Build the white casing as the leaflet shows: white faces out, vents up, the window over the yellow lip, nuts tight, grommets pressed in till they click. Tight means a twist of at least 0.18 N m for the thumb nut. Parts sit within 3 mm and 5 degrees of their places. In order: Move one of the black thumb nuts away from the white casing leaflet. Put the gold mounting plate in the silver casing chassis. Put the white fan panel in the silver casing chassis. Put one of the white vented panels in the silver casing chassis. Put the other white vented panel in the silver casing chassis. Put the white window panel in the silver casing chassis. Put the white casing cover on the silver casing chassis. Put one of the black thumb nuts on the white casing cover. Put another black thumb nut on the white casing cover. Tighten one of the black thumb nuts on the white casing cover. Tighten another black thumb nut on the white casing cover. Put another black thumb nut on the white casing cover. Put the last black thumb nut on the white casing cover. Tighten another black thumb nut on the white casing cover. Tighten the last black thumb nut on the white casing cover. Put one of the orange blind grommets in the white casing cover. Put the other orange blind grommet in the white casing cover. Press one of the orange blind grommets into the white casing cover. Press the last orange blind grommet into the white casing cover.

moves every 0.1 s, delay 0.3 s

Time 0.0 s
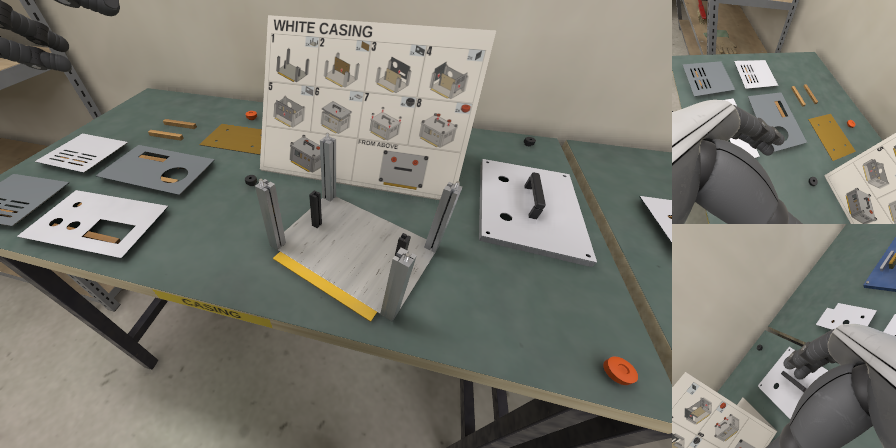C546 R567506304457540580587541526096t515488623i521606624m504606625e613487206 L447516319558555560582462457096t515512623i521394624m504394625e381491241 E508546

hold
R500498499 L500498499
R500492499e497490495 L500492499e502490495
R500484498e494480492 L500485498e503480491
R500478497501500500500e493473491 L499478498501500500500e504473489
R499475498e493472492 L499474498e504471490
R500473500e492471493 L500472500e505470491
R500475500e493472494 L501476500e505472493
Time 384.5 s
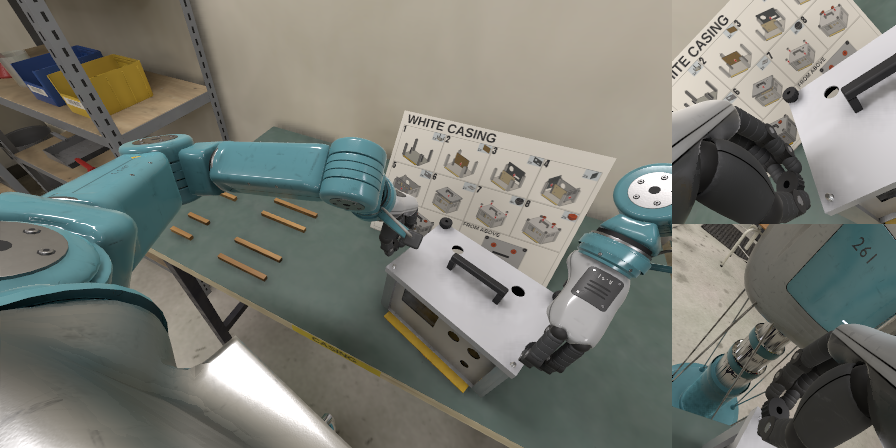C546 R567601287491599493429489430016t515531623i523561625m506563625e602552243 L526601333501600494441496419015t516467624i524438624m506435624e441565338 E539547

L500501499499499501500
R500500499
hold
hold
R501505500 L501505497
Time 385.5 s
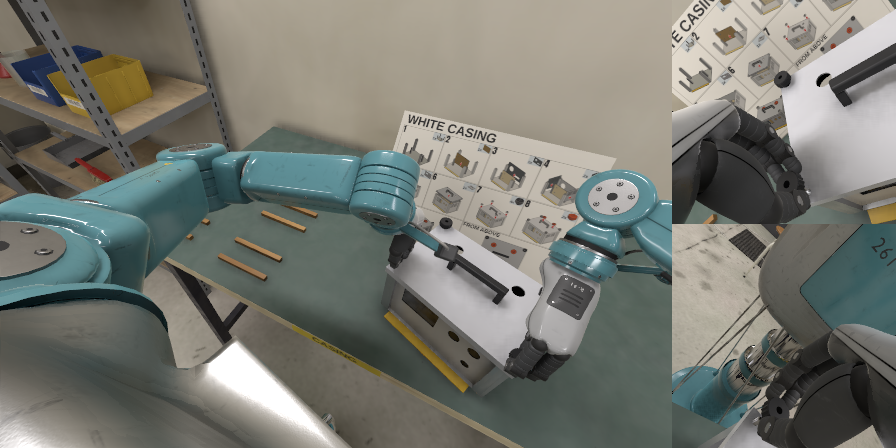C546 R564605286494600493436491423016t515531623i523561625m506563625e600553245 L527605329495599491451489414015t516467624i524438624m506435624e450568337 E539547

hold
R501502500 L499502500
R501503500 L499505500
R500504499 L499506500
R500504500 L500505500
R500503500
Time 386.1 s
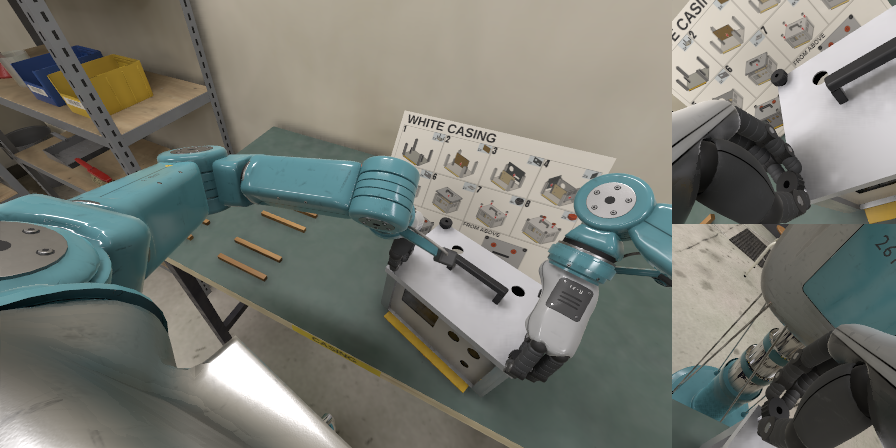C546 R564606286494600493436491423016t515531623i523561625m506563625e600553245 L527606328495599491451489414015t516467624i524438624m506435624e450568337 E539547

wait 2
Lt500484494i499506498m500510496
Lt500495499i500502500m500503499
Lt500501500i500499500m500499500
Lt500501500i500499500m500499500
Lt500502500i500498500m500499500
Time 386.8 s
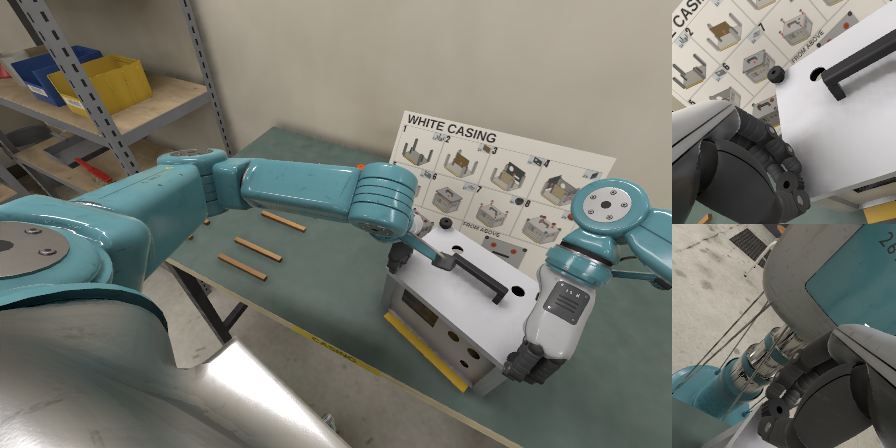C547 R564607286494600493436491423016t515532623i523561625m506563625e599554245 L527608329495599491451490414016t516467624i524438625m507435624e449569337 E539547

Lt500502500i500498500m500498500
Lt500502500
hold
L500500501501500499500
L499499502505500497500
L499499502509500495500t499499501i499501501m500501501
L499499501507500496500t499497501i499503501m500504501
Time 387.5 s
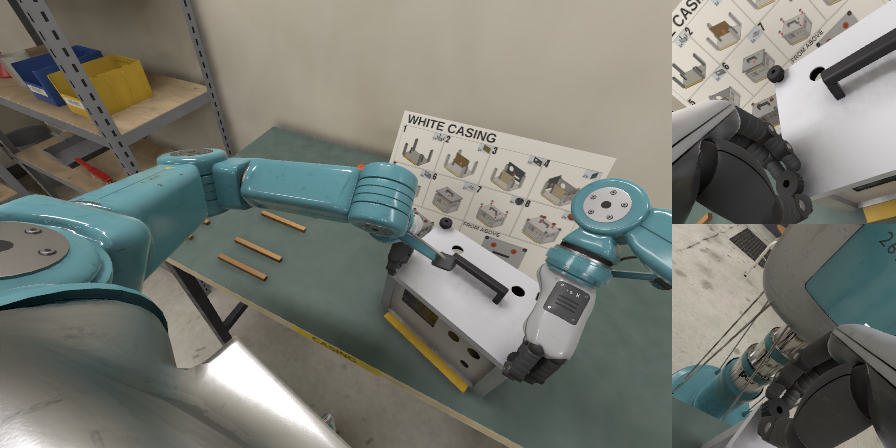C546 R564607286494600494436491423016t515532623i523561625m506563625e599554245 L527608328495599491451490414023t516471624i524434625m506431625e449569337 E539547

Lt499501500i500504500
L500500501i500503500m500505500
R500500500500504500500 L500500501500504500500t500494498i500502499m500501499
R500500499500523500500 L500500500500523500500t500488498i499503499m500502499
R500500498500544500500e529504465 L500500500500544500500t501485496i499505498m500503498
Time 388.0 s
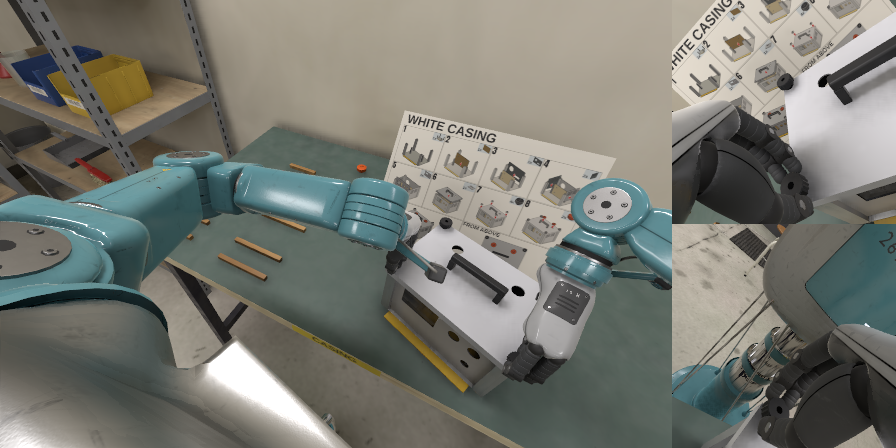C546 R564607286494600494436491423016t515532623i523561625m506563625e599554245 L527607329500600500450500413021t516472625i524437625m506435626e447570337 E539547

R500500498500553500500 L500500501500554500500t501483495i499507498m500505498
R499500498499554500500 L500500501500555500500t501481494i499508497m500507497e470474501
R499500499500552501500 L500500501500552499500t500481494i499509497
R499500499500550501500e521498453 L501500501499549499500t501479493i498510497m499508497
R499500499500547501500 L501499501499546499500t501477492i498510497m499509497
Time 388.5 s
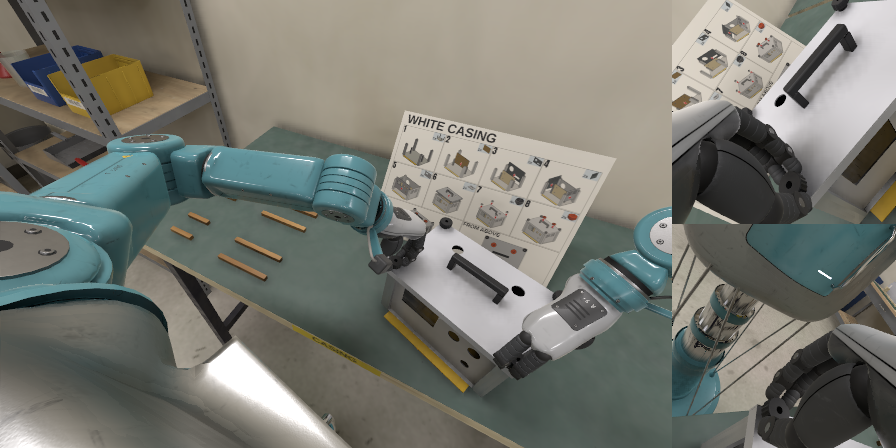C546 R564607286493600498404492474016t515531623i524561625m506563625e609555233 L527607329499600500409499458017t516469624i524438625m507436625e435564337 E539547

R499501499500544501500 L502499501499544499500t501478493m499508497
R499501499501541500500 L502499501500542499500t500481493i499509497m500507497
R499501499501540500500 L502499500500541499500t500482494m500506497
R498501499500539501500e501511484 L502499500500540499500t500484495i499508498e529501506
R498501500500539501500e495531488 L502499500500540500500t500485495i499507498m500505498
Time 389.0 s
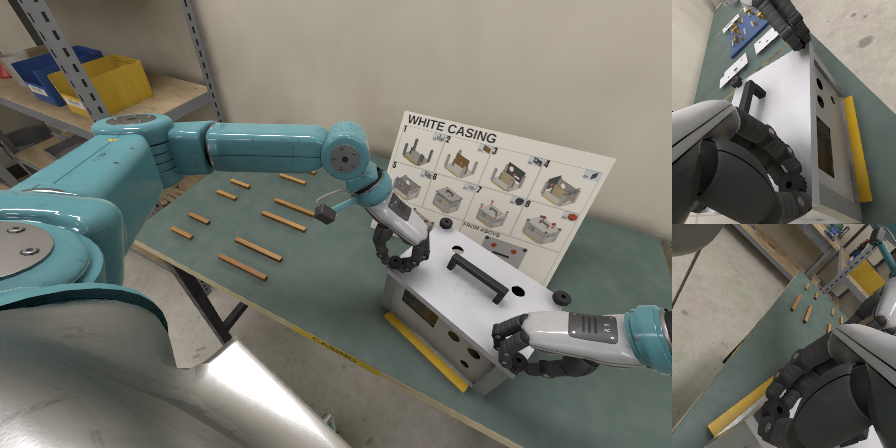C546 R564607286494600504418492557016t515532623i524561625m506563625e619554210 L526607329499600500409499541016t516468624i523438625m506437625e434557338 E539547

R498501500500544500500e488542497 L502499499500545500500t499485495
R498501501500550499500t501516495 L501500499500551500500t499487496i499506498m500504498
R499501501501555500500t501507498i499497499m500494498 L501500499500555500500t500494498i499503499m500502499
R499500501501557500500t501500500i500501500m500499500 L501499499500556500500t501500500i500499500m499500500
R499500501501542499500t500499500m500501500 L501499498500541501500t501501500i500499500m500499500
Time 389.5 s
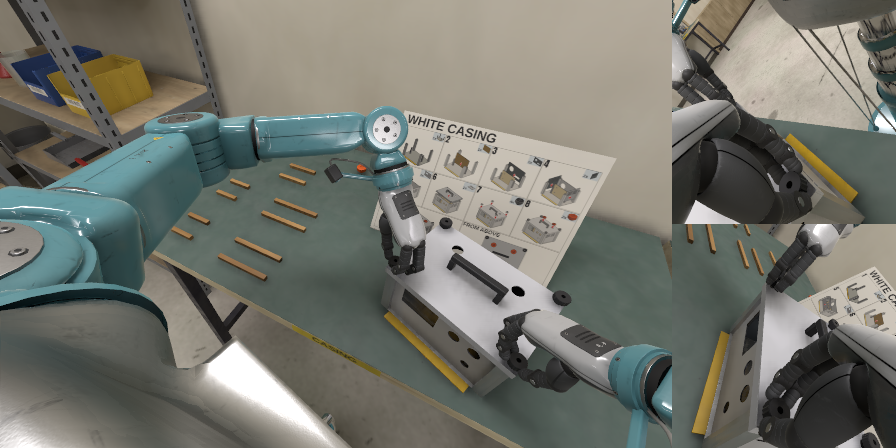C547 R563607286498600507479493597015t514532623i523561625m506564625e618563203 L526607329500600500462500593016t516469624i524438625m506436624e449558341 E539547

R499500500501519499500t500499500i500502500m500502500 L501499499500519501500t500501500i500498500m500498500
Rt500499500i500502500m500502500 Lt499501500i500498500m500497500
Rt501498500i500503500m500502500 Lt499502500i500496500m500496500
Rm500502499 L500500499500501500500t498502499m500498500
Rt500499500m500501499 Lt498502499m500501500
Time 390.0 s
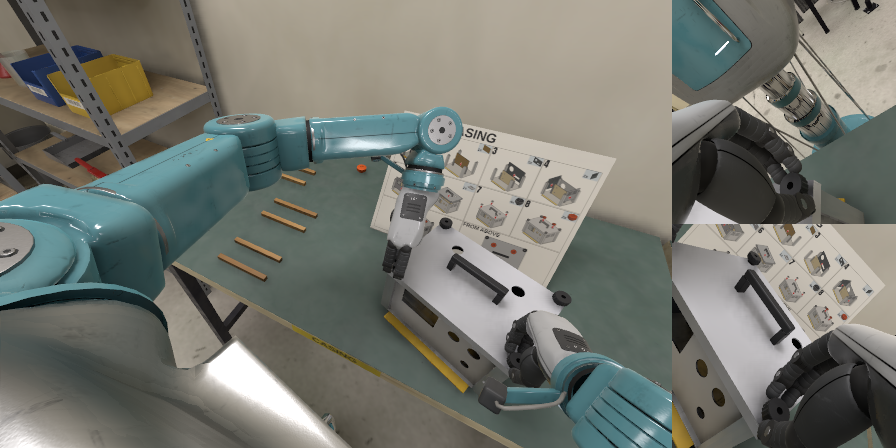C547 R563607286503600509544491589020t514529623i524563625m506566626e608577217 L526607329500600500527500596021t518472625i524436625m506435624e469558339 E539547

Rt500499500i500502500
R501500501i500503500 L500500500m500501500
Rt500498501 Lt500499500
Rm500500501 Lt500500501
Lm500499500
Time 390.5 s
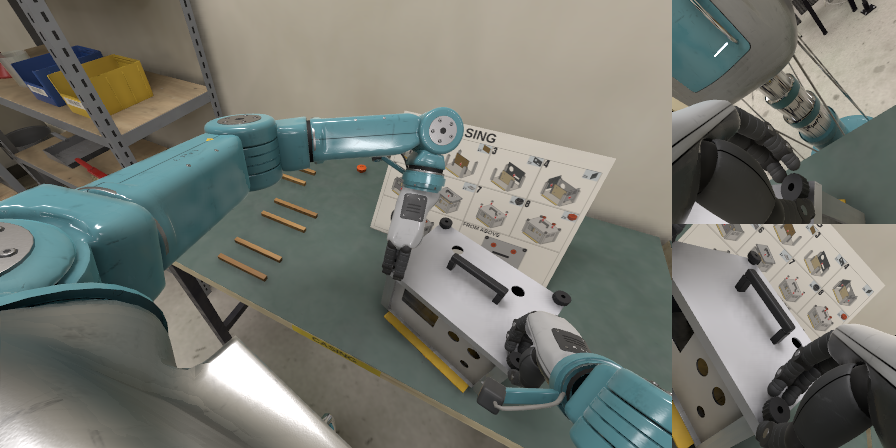C546 R563607286504600508544491589025t515527623i524566625m506568625e608577217 L526607329500600500528500596026t516475624i524432625m506434624e469558339 E539547

hold
R500501500498493500500t501500500 L500500500500493500500m500499501
R500501501493473501500 L500500500500472500500i500499500m500499501e477500504
R500500502491454502500 L500500500500453500500
R500499501494446502500 L500500500500446500500
R501499500498445501500 L500500500500446500500t499500500
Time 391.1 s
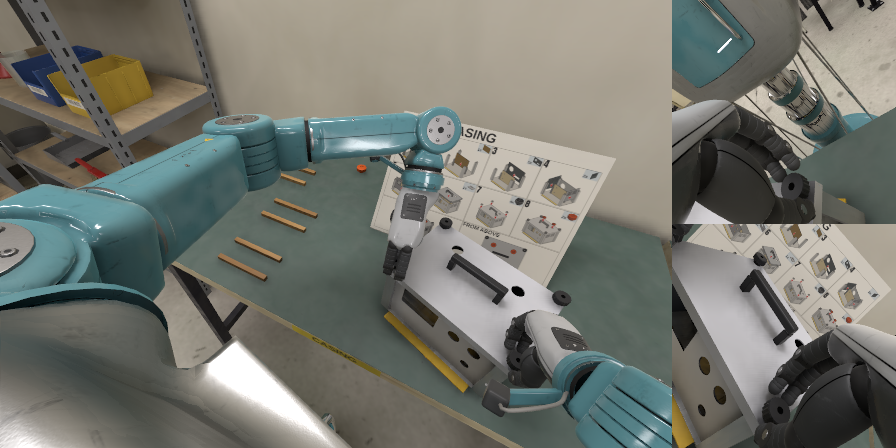C546 R563608287503600506536493593028t515526624i524568625m506568626e608576216 L527607329500600500520500598027t516475625i524432625m506432625e468558339 E539547

R501499500500447501500e512472493 L500500500500447500500e452497498
R501498500501450502500 L500500500499449499500
R501498501501452501500 L500500500499451499500
R500499501500452501500 L500500500500452499500
R500500501500452501500 L501500500500452499500
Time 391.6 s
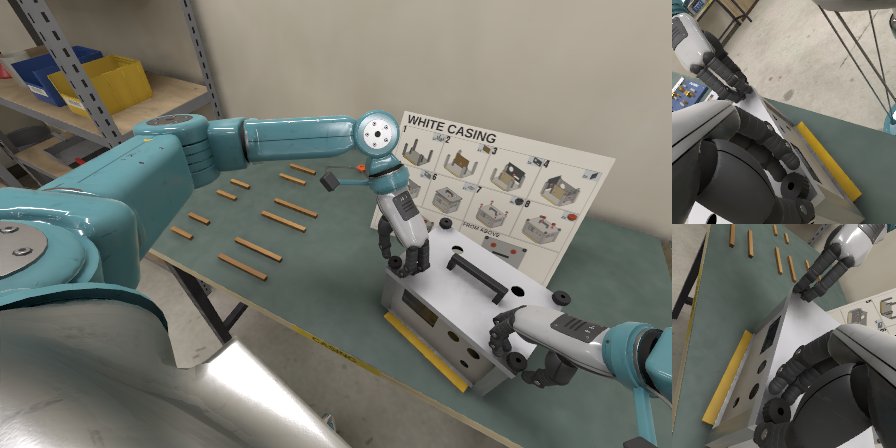C546 R563608287501600499445502584027t515526624i524568625m506568626e617562208 L527607329499600501432498573028t515475625i524431625m506432625e445559340 E539547

R500500500500452501500 L500500499500453499500e486512493
R500500499500452500500 L500500499500452499500e496529490
R501500500500448499500 L500500501500448499500
R501500500500445499500t500503500i500499501m500496500 L501500502500444499500t500495500i500502500m500503500
R500500500500443500500t500505500i500497501m500494500e473491544 L501500502500443500500t500493500i500505500m500505500
